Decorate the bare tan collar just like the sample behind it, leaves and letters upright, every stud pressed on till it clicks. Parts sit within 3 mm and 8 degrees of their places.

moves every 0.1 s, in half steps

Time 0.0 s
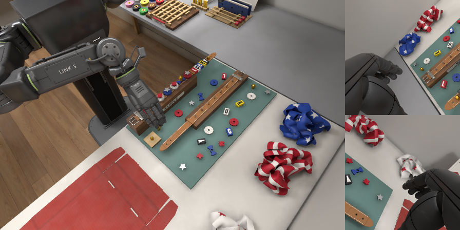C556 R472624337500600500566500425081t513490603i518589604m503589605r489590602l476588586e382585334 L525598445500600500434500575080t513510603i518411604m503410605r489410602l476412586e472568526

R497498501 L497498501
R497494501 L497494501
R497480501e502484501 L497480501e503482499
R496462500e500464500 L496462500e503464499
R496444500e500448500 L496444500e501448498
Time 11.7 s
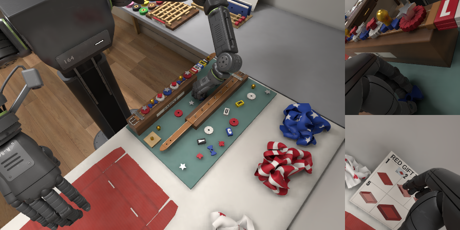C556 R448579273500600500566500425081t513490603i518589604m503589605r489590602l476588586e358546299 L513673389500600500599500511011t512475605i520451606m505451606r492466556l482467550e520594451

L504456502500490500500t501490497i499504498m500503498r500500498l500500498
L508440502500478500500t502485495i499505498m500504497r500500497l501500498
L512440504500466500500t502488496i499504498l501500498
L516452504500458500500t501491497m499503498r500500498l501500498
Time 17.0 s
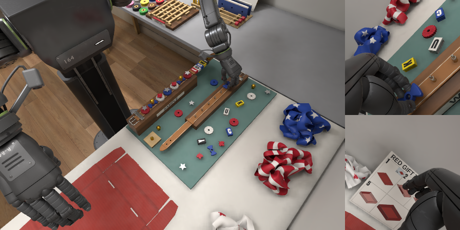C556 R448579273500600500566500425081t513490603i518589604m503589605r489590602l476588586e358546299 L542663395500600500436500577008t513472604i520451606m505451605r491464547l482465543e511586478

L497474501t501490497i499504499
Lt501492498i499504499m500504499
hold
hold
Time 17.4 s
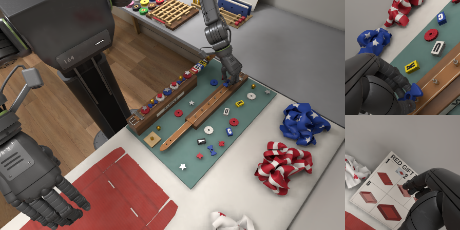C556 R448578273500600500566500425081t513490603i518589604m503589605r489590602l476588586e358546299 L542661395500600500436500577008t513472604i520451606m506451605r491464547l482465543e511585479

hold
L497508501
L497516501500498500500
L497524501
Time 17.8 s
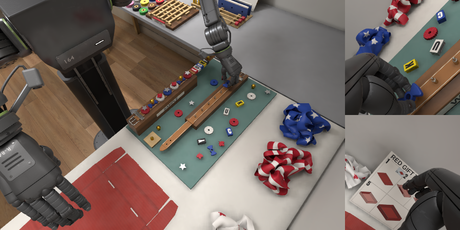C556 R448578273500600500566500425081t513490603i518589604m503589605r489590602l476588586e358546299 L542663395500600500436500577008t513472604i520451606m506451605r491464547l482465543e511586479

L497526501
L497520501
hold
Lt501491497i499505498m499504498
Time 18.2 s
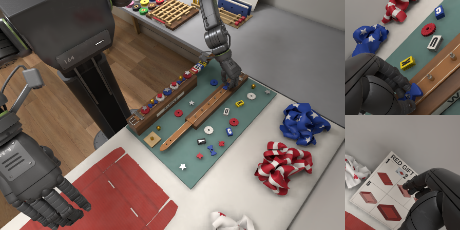C556 R448578273500600500566500425081t513490603i518589604m503589605r489590602l476588586e358546299 L542666395500600500436500576008t513472604i520451606m506451605r491464547l482465543e511587478

Lt501490497m499505498
Lt501489496i499506498m499506497
hold
Lt501495499i500503499m500503499
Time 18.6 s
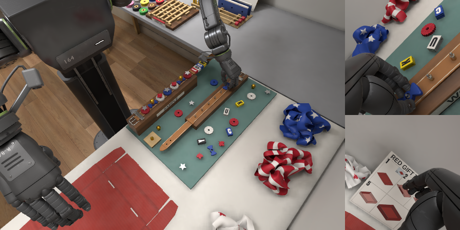C556 R448578273500600500566500425081t513490603i518589604m503589605r489590602l476588586e358546299 L542666395500600500436500576008t513472604i520451606m505451605r491464547l482465543e511587478

Lt500500501i501500500m500500501
Lt500501500i500499500m500499500
Lt500502500i500498500m500498500
Li499497500m500497500
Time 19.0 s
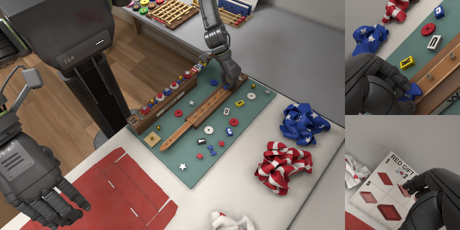C556 R448578273500600500566500425081t513490603i518589604m503589605r489590602l476588586e358546299 L542666395500600500436500576012t513474604i520449606m505449606r491464547l482465543e511587478

Lt500503500i500497500m500497500
Lt500507500i500490500m500491500r500501503l500501503
Lt500506500i500489499m500490499
Li500489499m500491499r500502506l501501505
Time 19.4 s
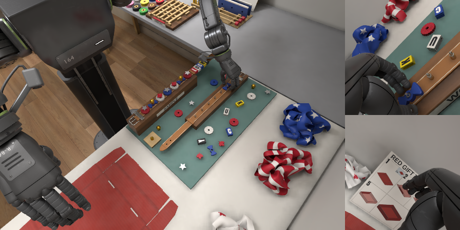C556 R448578273500600500566500425081t513490603i518589604m503589605r489590602l476588586e358546299 L542666395500600500436500576026t513480604i520440605m505440605r491465549l481466545e511587478

Li500498500m500498500
L501486498i500502500r500500503l500500502
L509466496m500502501r500500502l500500501
L533454486500504500500i500502500m500502500r500500502l500500501
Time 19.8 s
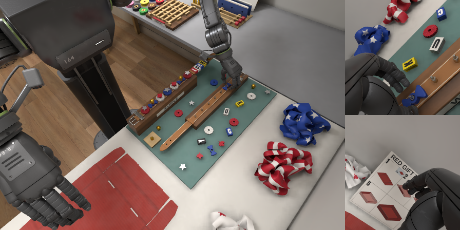C556 R448578273500600500566500425081t513490603i518589604m503589605r489590602l476588586e358546299 L543663394500600500436500577028t512480604i520440605m505440605r491466554l482466548e511586478

L566456469500510500500
L593470457500512500500l500500501
L606488450498514499500r500500501
L596504456499512497500
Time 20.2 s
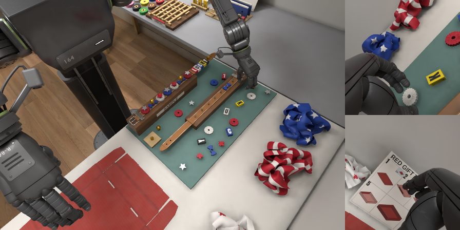C556 R448578273500600500566500425081t513490603i518589604m503589605r489590602l476588586e358546299 L558659388499600500441499581027t512481604i520441605m505441605r491466555l482467549e515587472

L569518469499508497500
L541520483499504497500
hold
L505506498
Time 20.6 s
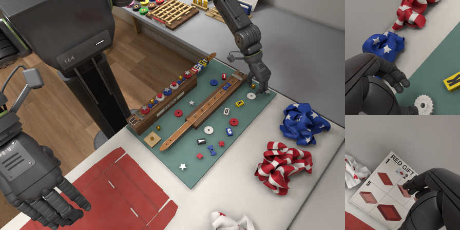C556 R448578273500600500566500425081t513490603i518589604m503589605r489590602l476588586e358546299 L566662385500600500444500583027t512481604i520441605m505441605r491466555l481466549e518590464

hold
hold
hold
L497516501t500503500i500497500m500497500e503500490
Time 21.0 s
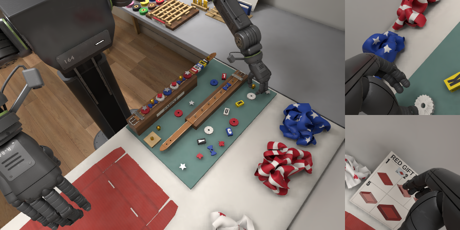C556 R448578273500600500566500425081t513490603i518589604m503589605r489590602l476588586e358546299 L566662384500600500444500583027t512481604i520441605m505441605r491466555l481466549e518590464

L496532503t500508500i500492500m500491500
L496546503t500508500m500492500
L496550503
L497544501
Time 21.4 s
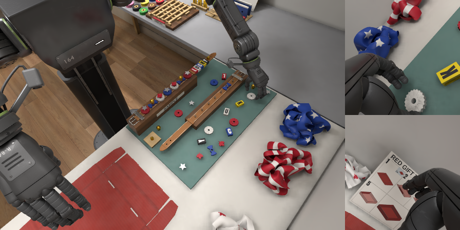C556 R448578273500600500566500425081t513490603i518589604m503589605r489590602l476588586e358546299 L566670385500600500444500583042t512488604i520433605m505433605r491466555l481466549e518592461

L497532501
L499518502
hold
hold
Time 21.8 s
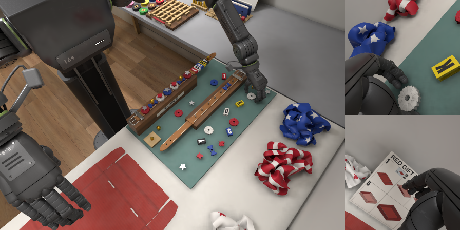C556 R448578273500600500566500425081t513490603i518589604m503589605r489590602l476588586e358546299 L566673385500600500444500583043t512489604i520433605m505433605r491466555l481466549e518594460

hold
Lt500494500i500505500m500505500l501501501
hold
Lm500505500
L497500501t500495500i500505500m500505500
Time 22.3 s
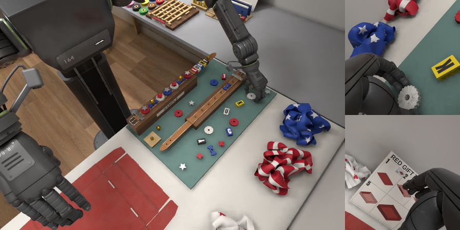C556 R448578273500600500566500425081t513490603i518589604m503589605r489590602l476588586e358546299 L566673385500600500444500583034t512484605i520438605m505438605r491466556l482467550e518594460

Lt500496500m500505500
Lt500496500i500504500m500505500
Lt500498500i500501500m500501500
Lt501493499i500502500m500502499r500500499l500500499
L497496501t501488497i500504499m500504498r500500497l500500498
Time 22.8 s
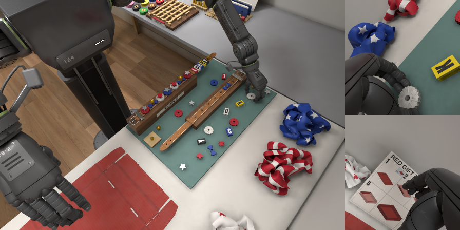C556 R448578273500600500566500425081t513490603i518589604m503589605r489590602l476588586e358546299 L566673385500600500444500583031t512484605i520440605m505440605r491466555l482467550e518594460

L496476500t501487497i499505499m500505498l501500498
L491452500t501487497i499507498m500507498l501500498
L471426503r500500498l501500498
L444414507500498500500r500500498
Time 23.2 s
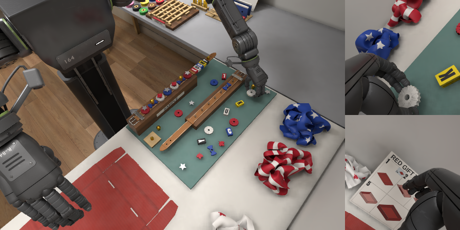C556 R448579273500600500566500425081t513490603i518589604m503589605r489590602l476588586e358546299 L563665385500600500443500582029t513482604i520440605m505440605r492466552l483467547e518591463

L411428510500496500500r500500498l500500498
L387452513500494500500
L375480513499494502500r500500498l500500498
L378500512501494503500
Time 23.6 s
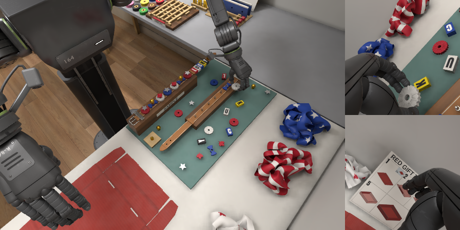C556 R448578273500600500566500425081t513490603i518589604m503589605r489590602l476588586e358546299 L545658386501600500441501581029t513482604i520441605m505441605r492466550l482467545e514587473

L402514509501494503500
L432522505r500499498l500499499
L462520503
hold
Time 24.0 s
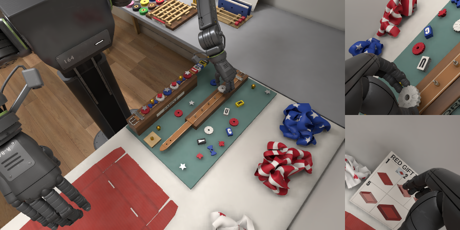C556 R448578273500600500566500425081t513490603i518589604m503589605r489590602l476588586e358546299 L534661387500600500439500579029t513482604i520441605m505441605r492466548l482466544e513587475

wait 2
Lr500499499l500499499
hold
L499502502
L499510502500498500500
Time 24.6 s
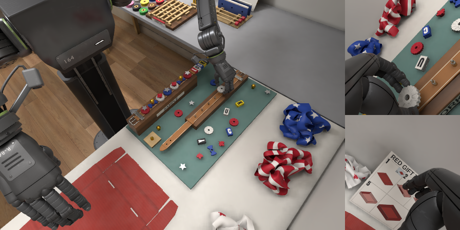C556 R448578273500600500566500425081t513490603i518589604m503589605r489590602l476588586e358546299 L534661387500600500439500579029t513482604i520441605m505441605r492465547l482465543e513588475

L496520503
L496526503
L497524501
L497514501
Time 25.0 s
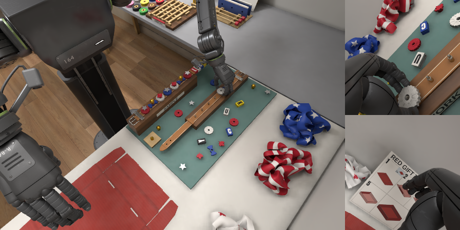C556 R448578273500600500566500425081t513490603i518589604m503589605r489590602l476588586e358546299 L534665387500600500438500579029t513482604i520441605m505441605r492465547l482465543e513589474

hold
hold
hold
Lt500494499i500503499m500503499
Lt500501500i500501500m500501500
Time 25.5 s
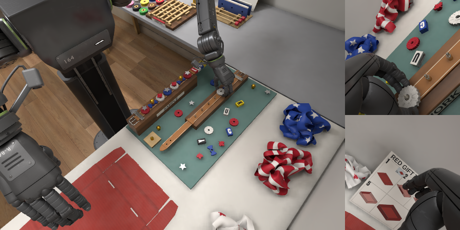C556 R448578273500600500566500425081t513490603i518589604m503589605r489590602l476588586e358546299 L534666387500600500438500579029t513482604i520440605m505440605r492465547l482465543e513589474

Li500499500m500499500
Lt500501500i500498500m500498500
Lt500502500i500498500m500497500
Lt500503500i500497500m500497500
Lt500503500m500497500
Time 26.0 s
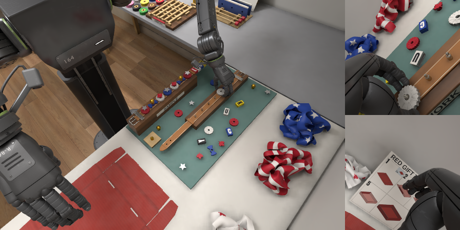C556 R448578273500600500566500425081t513490603i518589604m503589605r489590602l476588586e358546299 L534666387500600500438500579036t512486604i520437605m505437605r492465547l482465543e513589474

Li500497500m500497500r500501503l500500502
Ll500501503
Lr500501506l501502505
L498486499
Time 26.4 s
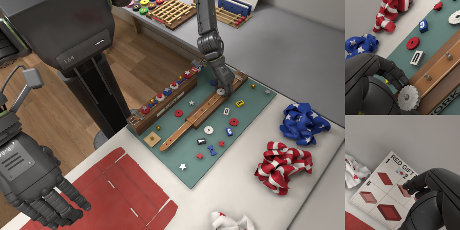C556 R448578273500600500566500425081t513490603i518589604m503589605r489590602l476588586e358546299 L534666387500600500438500579040t512487604i520435605m505434605r492466552l482467547e513589474

L498464495500504500500l500500503
L497448480498512499500r500500502l500500501
L494444460500526500500r500500502l500500502
L490456443500538500500e518492466
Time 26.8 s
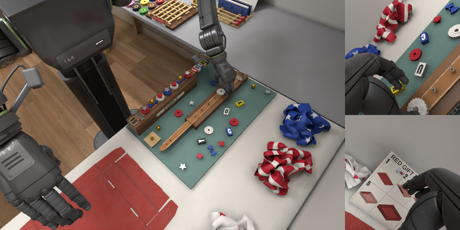C556 R448578273500600500566500425081t513490603i518589604m503589605r489590602l476588586e358546299 L534658383500600500446500584040t512487604i520435605m505434605r492466555l482467549e513588474

L490472434500544500500
L490484429498546499500
L489492431498548499500
L489496431498548499500
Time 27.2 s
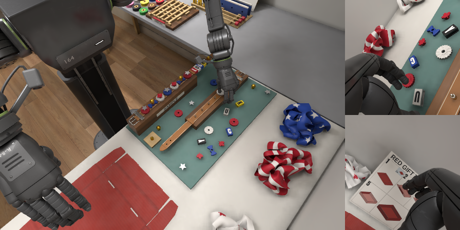C556 R448579273500600500566500425081t513490603i518589604m503589605r489590602l476588586e358546299 L532656371500600500471500596040t512487604i520435605m505434605r492466555l482467550e517588465

L489498431500548500500
L489498431500546500500
L490498429498546499500
L490498429498548499500
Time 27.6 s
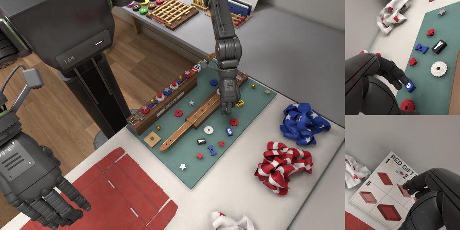C556 R448578273500600500566500425081t513490603i518589604m503589605r489590602l476588586e358546299 L531656359500600500498500600040t512487604i520435605m505434605r492466555l482467550e521589454

L489498431498548499500
L489498431498548499500
L489498431498546499500
L489498431498546499500
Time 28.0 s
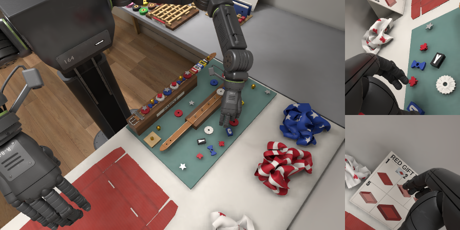C556 R448578273500600500566500425081t513490603i518589604m503589605r489590602l476588586e358546299 L530656347500600500526500597040t512487604i520435605m505434605r492466555l482467550e522592441

L487500430500548500500
L489504431501546498500
L490512434501546498500
L491520445498538499500
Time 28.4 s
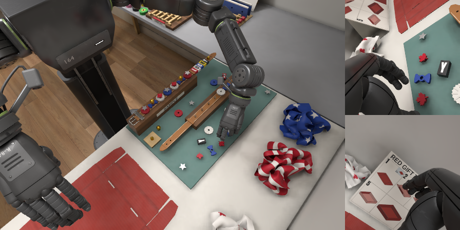C556 R448578273500600500566500425081t513490603i518589604m503589605r489590602l476588586e358546299 L529657335500600501551499586040t512487604i520435605m505434605r492466555l482467550e520597424

L491530461498528499500
L493530478498516499500
hold
hold
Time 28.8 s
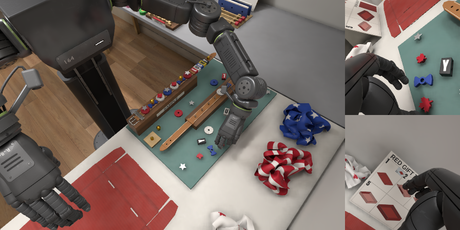C556 R448579273500600500566500425081t513490603i518589604m503589605r489590602l476588586e358546299 L528662331500600500559500580040t512487604i520435605m505434605r492466555l482467550e516600415

hold
hold
L499492502500492500500t500498500m500501500e504488502
L499484502500484500500t501494499i500502500m500503499r500500499l500500499e508484511
L498482504500474500500t500498500m500502500r499500500l501500500
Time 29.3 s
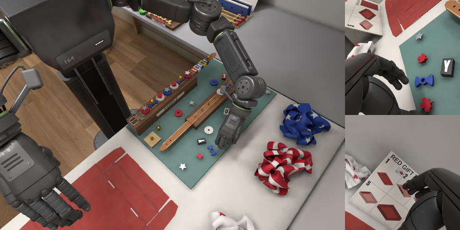C556 R448579272500600500566500425081t513490603i518589604m503589605r489590602l476588586e358546299 L528661331500600500556500583037t512486604i520435605m505435605r492466555l482467550e517599415

L497486505500466500500t500498500i500501500r499500500l501500500
L498490504500460500500t500494500i500503500m500503500r500500499l500500499
L498492504500456500500t500499500i500501500m500501500r501500500l499500500
L498494504500456500500t500494499i500503500m500503499r500500499l500500499
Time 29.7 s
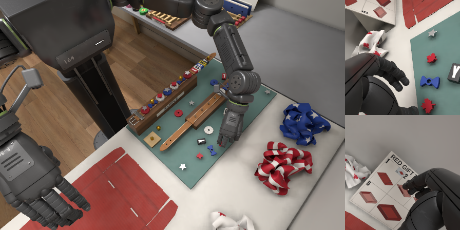C556 R448578273500600500566500425081t513490603i518589604m503589605r489590602l476588586e358546299 L528659331500600501537499593030t513481604i520438605m505438605r492466555l482467549e519596421

L496496503500456500500t500503500i500499500m500499500r500500501l500500501
L498496504498456499500
L496498503498456499500t500504501e507474508
L498498504498456499500
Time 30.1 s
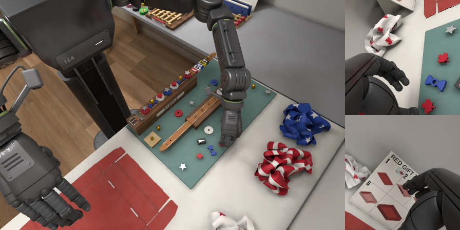C556 R448578273500600500566500425081t513490603i518589604m503589605r489590602l476588586e358546299 L528659331500600500512500599033t513483604i520437605m505437605r492466555l482467550e521593424

L496500503500454500500
L496500503500454500500
L496502503499456502500
L496504503499458502500
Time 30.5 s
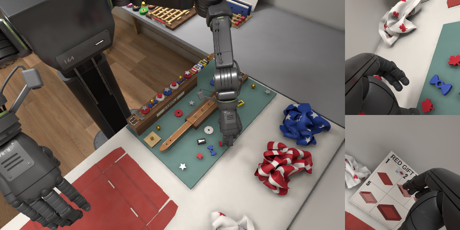C556 R448578273500600500566500425081t513490603i518589604m503589605r489590602l476588586e358546299 L528659332500600500485500599034t513484605i520437605m505437605r492466555l482467550e521590425

L496506503500460500500
L498510504500468500500
L499514502498476499500
hold
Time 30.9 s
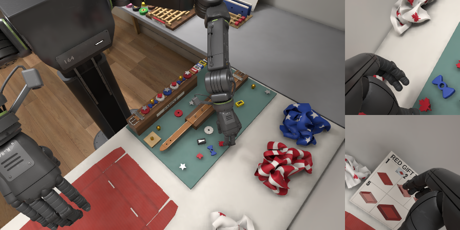C556 R448578273500600500566500425081t513490603i518589604m503589605r489590602l476588586e358546299 L527661332500600500466500594034t513484605i520437605m505437605r492466555l482467550e521591425

hold
L496500503500498500500
L496500503
hold
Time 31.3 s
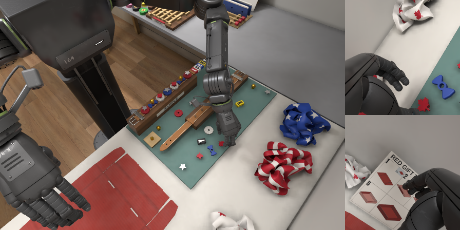C556 R448578273500600500566500425081t513490603i518589604m503589605r489590602l476588586e358546299 L527662332500600500463500593034t513484605i520437605m505437605r492466555l482467550e521592425

hold
hold
L501516503e498500490
L501534503e496510486
L501548503
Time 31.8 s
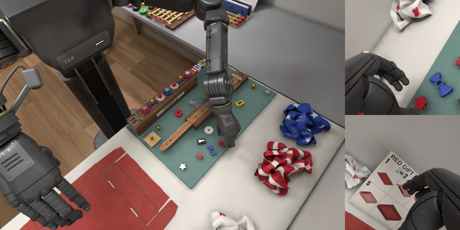C556 R448579273500600500566500425081t513490603i518589604m503589605r489590602l476588586e358546299 L527664332500600500463500593034t513484605i520437605m505437605r492466555l482467550e521592424

L501550503
L501542503
L499532502
hold
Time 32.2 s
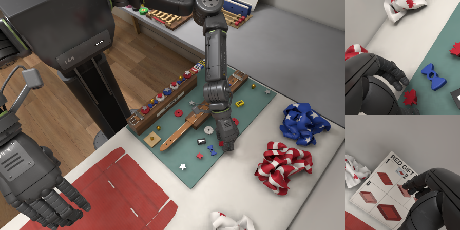C556 R448578273500600500566500425081t513490603i518589604m503589605r489590602l476588586e358546299 L528672332500600500463500593034t513484605i520437605m505437605r492466555l482467550e519596422

L499508502
hold
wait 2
Lt500496500i500502501m500502501
Lt500494500i500504501m500504501
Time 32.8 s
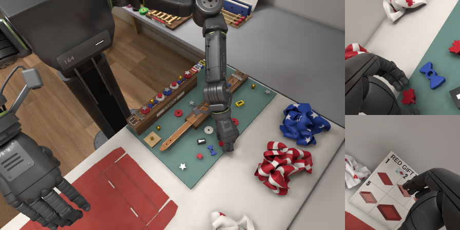C556 R448578273500600500566500425081t513490603i518589604m503589605r489590602l476588586e358546299 L528673332500600500463500593033t513483605i520437605m505437605r492466555l482467550e519597422

Lt500494500i500505500m500505500
Lt500495500i500507500m500506500
Lt500495500i500507500m500506500
Lt500496500i500506500m500505500
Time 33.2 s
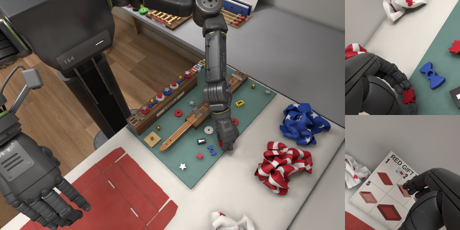C556 R448578273500600500566500425081t513490603i518589604m503589605r489590602l476588586e358546299 L528673332500600500463500593019t513477605i520444606m505444606r492466555l482467550e519597422

Lt500496500i500507500m500506500
Lt500500499i500502499m500506499
Lm500506499
Lt500497499i499504499m500501499
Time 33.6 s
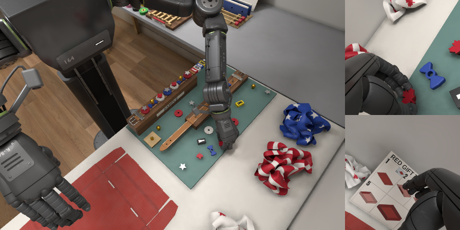C556 R448578273500600500566500425081t513490603i518589604m503589605r489590602l476588586e358546299 L528673332500600500463500593016t513477605i520448605m505449606r492466555l482467550e519597422

Lt501491498i499505499m500501499r500500499l501500499
Lt501489498i499506499m500502499r500500497l501500498
hold
Lm500504499l500500498
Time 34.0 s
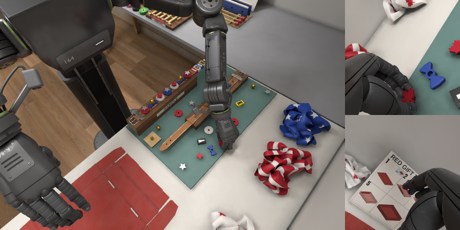C556 R448578273500600500566500425081t513490603i518589604m503589605r489590602l476588586e358546299 L528673332500600500463500593014t513475604i520449606m505448606r492466553l482467548e519597422

Lt500492498r500500498l500500498
L498486504r500500498
L497462505
L500436521r500500498l500499498
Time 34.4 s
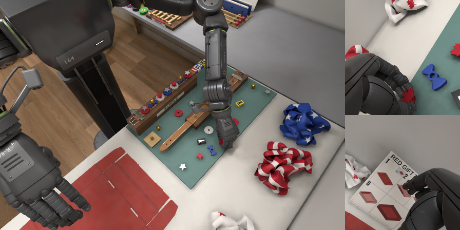C556 R448579273500600500566500425081t513490603i518589604m503589605r489590602l476588586e358546299 L528670332500600500463500593013t512475604i520449606m506449606r492466551l482467547e520596423

L504416543500498500500
L510418575
L513434604500496500500e514454602
L516458624502496501500r500499499e505466618
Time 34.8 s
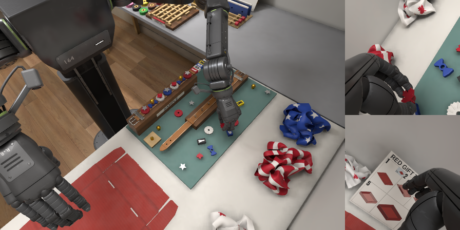C556 R448578273500600500566500425081t513490603i518589604m503589605r489590602l476588586e358546299 L529657345501600499462501592013t512475604i520449606m506449606r492466550l482466545e522589436

L517478634502496501500e495476624
L519492639502496501500
L518498641502496501500
L517506638502496501500
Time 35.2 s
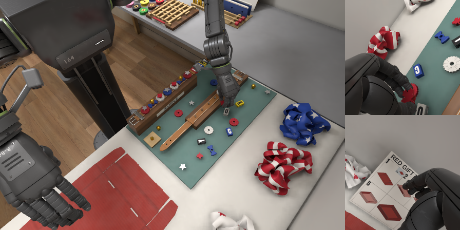C556 R448578273500600500566500425081t513490603i518589604m503589605r489590602l476588586e358546299 L532655368501600500459501591013t512475604i520449606m506449606r492465549l482466545e520586458

L516512633502496501500
L514520611
L510528580
L504528548502498501500
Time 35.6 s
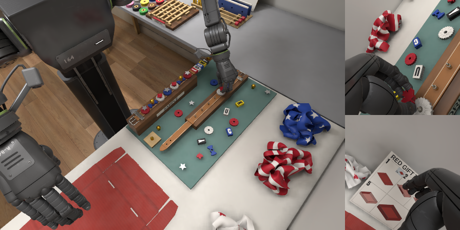C556 R448578273500600500566500425081t513490603i518589604m503589605r489590602l476588586e358546299 L534659386500600500458500591013t512475604i520449606m506449606r492465549l482466545e514585474

hold
hold
hold
hold
L497504501500496500500
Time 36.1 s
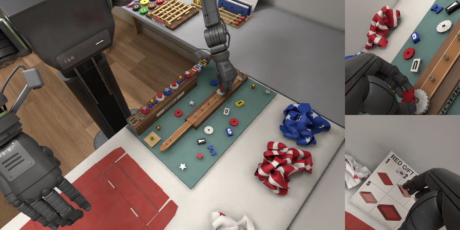C556 R448578273500600500566500425081t513490603i518589604m503589605r489590602l476588586e358546299 L535661387500600500457500590013t512475604i520449606m506449606r492465549l482466545e513585475

L497508501500494500500
L497510501
L499510502
L499506502
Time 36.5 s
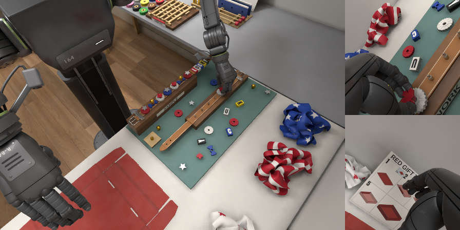C556 R448578273500600500566500425081t513490603i518589604m503589605r489590602l476588586e358546299 L535662387500600501455500589013t512475604i520449606m506449606r492465549l482466545e513585475

hold
hold
hold
L497502501t502488497i499507498m499507497r500499499
L497506501t502484495i498509497m499508496l500499499
